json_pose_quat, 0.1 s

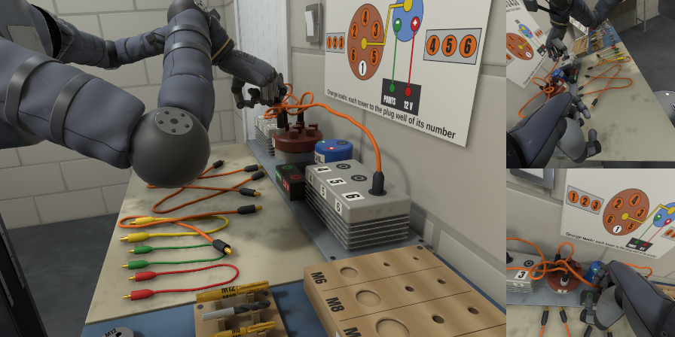R 529 -34 172, 13 26 -96, 94 -35 3, 13, tips 17 28 107, 17 69 108, 6 43 74, -10 40 66, -21 39 59. L 393 245 142, -17 -6 -98, -34 94 0, 11, tips 18 -28 106, 17 -66 108, 6 -43 74, -10 -40 67, -21 -39 59. Base. Camera 372 -721 321, 18 91 -37, 98 -21 -6
{"right": {"position": [0.529, -0.034, 0.172], "rotation": [0.070, -0.811, -0.567, -0.126], "gripper": 0.013, "thumb": [0.017, 0.028, 0.107], "index": [0.017, 0.069, 0.108], "middle": [0.006, 0.043, 0.074], "ring": [-0.010, 0.040, 0.066], "little": [-0.021, 0.039, 0.059]}, "left": {"position": [0.393, 0.245, 0.142], "rotation": [0.087, 0.172, -0.981, 0.014], "gripper": 0.011, "thumb": [0.018, -0.028, 0.106], "index": [0.017, -0.066, 0.108], "middle": [0.006, -0.043, 0.074], "ring": [-0.010, -0.040, 0.067], "little": [-0.021, -0.039, 0.059]}, "base": [0.000, 0.000, 0.000]}

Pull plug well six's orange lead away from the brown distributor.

{"right": {"position": [0.527, -0.036, 0.186], "rotation": [0.069, -0.811, -0.567, -0.126], "gripper": 0.011, "index": [0.017, 0.065, 0.107], "middle": [0.006, 0.044, 0.074]}, "left": {"position": [0.392, 0.244, 0.142], "index": [0.018, -0.065, 0.108], "middle": [0.006, -0.043, 0.075], "little": [-0.022, -0.040, 0.059]}}
